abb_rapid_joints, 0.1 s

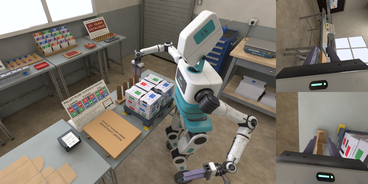R joints 97 83 -106 90 -89 81 142, 403 -533 186, 0 0 -100, -70 71 0, 48. L joints -65 3 46 109 -29 44 -28, 199 490 155, 98 6 -18, 18 1 98, 46. Torso joints 385. Base. Camera 506 863 1122, -6 -77 -64, -100 8 0
T_ROB_R: MoveAbsJ [97.0,82.9,-105.9,89.7,-89.2,81.3,142.1], vmax, fine, tool0;
T_ROB_R: g_MoveTo 48.0;
T_ROB_L: MoveAbsJ [-64.9,3.4,45.6,109.3,-29.1,44.0,-27.5], vmax, fine, tool0;
T_ROB_L: g_MoveTo 45.6;
Set_torso [384.8];
Set_base [0.0,0.0,0.0];

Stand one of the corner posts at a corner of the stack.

T_ROB_R: g_MoveTo 46.5;
